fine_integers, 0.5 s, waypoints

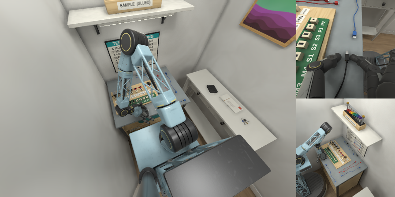R 404 42 22, 5 -72 -69, -100 -7 0, 25, tips 0 -25 176, 30 124 157, 0 24 178, -30 123 158. Base. Camera 4 178 900, 50 -20 -84, -37 -93 0
40351,4219,2164,18120,-16989,7739,2525,0,-2496,17559,3034,12442,15678,0,2359,17758,-3034,12316,15844,0,0,0

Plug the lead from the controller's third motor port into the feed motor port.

42328,4243,2835,18144,-16988,7705,2662,0,-2531,17609,3034,12413,15729,0,2365,17753,-3034,12497,15720,11,0,0
